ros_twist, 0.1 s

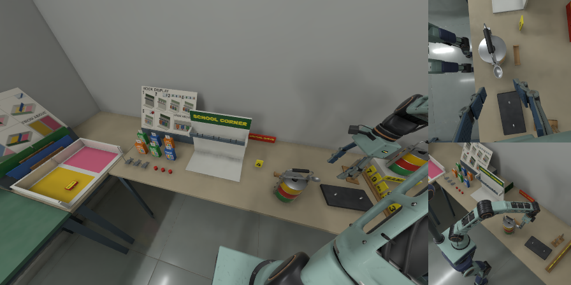R 479 -250 258, -3 21 -98, 99 16 0, 70. Base. Camera 0 156 740, 70 19 -69, 25 -97 0

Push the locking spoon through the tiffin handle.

twist: {linear: {x: 0.005, y: -0.054, z: 0.082}, angular: {x: -0.05, y: -0.04, z: 0.00}}
gripper: {position: 0.110}
cmd_vel: {linear: {x: 0.000, y: 0.000}, angular: {z: 0.00}}
